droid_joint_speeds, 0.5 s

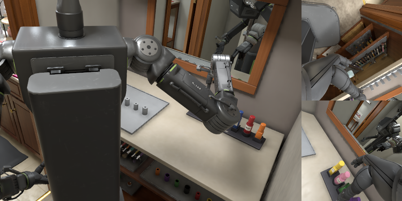R joints -49 41 63 114 58 -66 9, 267 -596 1036, 3 1 -100, 87 -50 2, 81, tips 13 -8 104, 20 85 105, 5 86 105, -8 34 53, -18 32 48. L joints -54 7 2 97 107 -50 55, 146 114 815, 64 -73 22, -5 25 97, 81, tips 13 10 103, 18 -89 104, 3 -90 105, -11 -90 102, -24 -88 86. Torso joints 848. Base. Camera -620 -2 1621, 78 -28 -56, -28 -96 8

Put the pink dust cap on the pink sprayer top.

[-0.09, -0.20, 0.08, 0.31, -0.04, -0.11, 0.07, 0.00, 0.000, 0.000, 0.000, 0.000, 0.000, 0.000, 0.000, 0.000, 0.000, 0.000, 0.000, 0.005, 0.000, 0.000, 0.002, 0.00, 0.00, 0.00, 0.00, 0.00, 0.00, 0.00, 0.00, 0.000, 0.000, 0.000, 0.000, 0.000, 0.000, 0.000, 0.000, 0.000, 0.000, 0.000, 0.000, 0.000, 0.000, 0.000, 0.000, 0.000, 0.000, 0.000]
